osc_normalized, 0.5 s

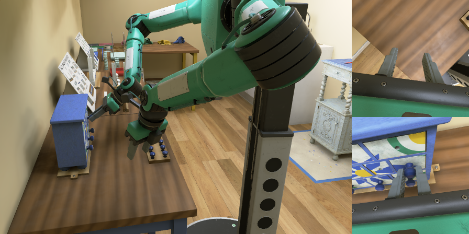R 599 -113 128, 81 12 -58, 15 -99 0, 20. L 390 297 185, 29 -31 -90, -74 -68 0, 46. Base. Camera 343 1092 625, -7 -92 -39, -100 7 1

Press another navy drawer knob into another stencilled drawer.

[0.001, 0.001, -0.005, -0.003, 0.005, -0.002, 0.34, 0.000, 0.000, 0.000, 0.000, 0.000, 0.000, 0.16, 0.000, 0.000, 0.000]
